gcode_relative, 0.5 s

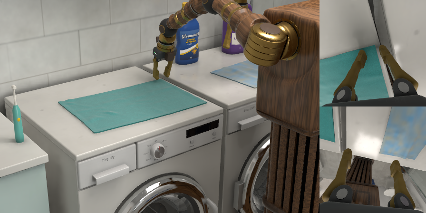R 427 -36 1036, 0 0 -100, 0 -100 0, 100. L 654 154 884, 23 -1 -97, -6 -100 0, 34. Camera -969 1356 1628, 74 -54 -40, -59 -81 0

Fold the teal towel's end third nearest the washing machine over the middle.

T2 G91 G1 X-0.5 Y1.3 Z-11.7 A0.1 B0.3 C0.0 S23.3
